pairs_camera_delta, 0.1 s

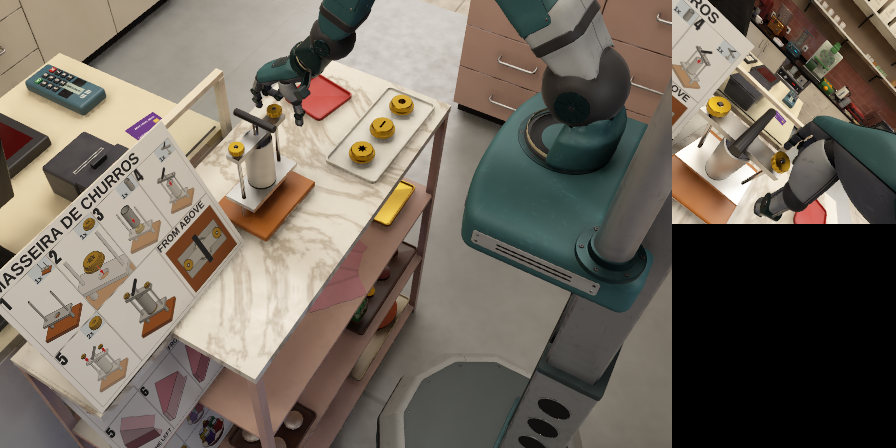R -110 -216 1344, 0 62 78, -85 -42 33, 53, tips 15 0 124, 15 93 125, 6 44 74. Base. Camera 1135, 0 -62 -78

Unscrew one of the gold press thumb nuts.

position x=+9 y=+4 z=-3 rotation rx=+0.1 ry=+0.1 rz=+0.0 grip=+1 thumb thumb_x=+0 thumb_y=+0 thumb_z=+0 index index_x=+0 index_y=+0 index_z=+0 middle middle_x=+0 middle_y=+0 middle_z=+0 | base forward=+0 left=+0 turn_left=+0.0
